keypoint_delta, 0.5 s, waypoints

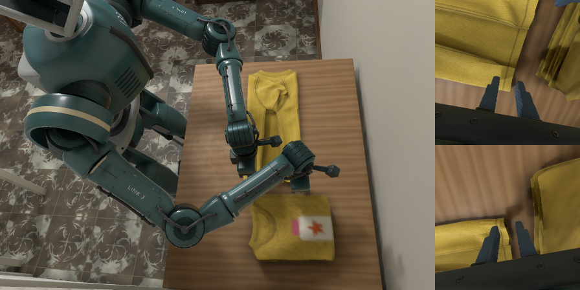R 100 875 301, 9 99 7, -1 7 -100, 27. L -34 864 334, 8 99 -8, -5 -8 -100, 27. Base. Camera 921, -14 89 44, 99 16 0

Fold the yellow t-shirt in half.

R502495521499505484491499484 L497504484493504517497497517 B500500500
